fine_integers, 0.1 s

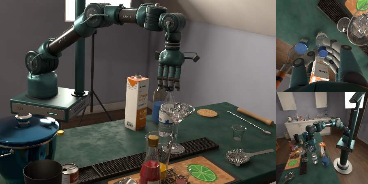R 253 701 218, 2 4 -100, 100 -7 2, 21, tips 0 -19 143, 35 10 144, 12 19 146, -12 21 146, -35 11 144. Camera 1551 873 612, -92 -22 -31, -25 97 6
25280,70144,21816,-22868,-21264,-678,2111,0,-1912,14348,3454,1010,14376,1151,1898,14559,-1152,2139,14588,-3455,1053,14354

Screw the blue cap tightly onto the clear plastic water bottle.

25282,70129,21217,-22874,-21253,-601,631,0,-132,13619,3454,1068,14369,1151,889,14259,-1152,634,14192,-3455,1023,14341
